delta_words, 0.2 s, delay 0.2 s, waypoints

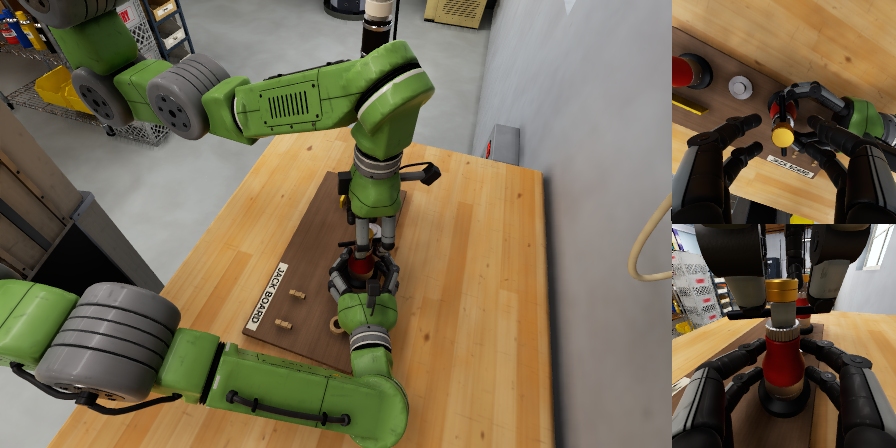R 57 526 327, -1 18 98, 100 0 1, 33, tips 19 -25 147, 18 24 146, -18 32 146, -18 -32 146. L 57 443 327, 0 100 0, 12 0 -99, 50, tips 19 33 147, 18 -33 146, -18 -33 146, -18 33 147. Base. Camera 589, 1 79 61, 100 -2 0

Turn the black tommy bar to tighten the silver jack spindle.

R up 1 tipaway 0 open 51t500474499i500526500m500522501r500477500 L right 0 tipaway 0 close 1t500500500i500500500m500500500r500500500 B500500500
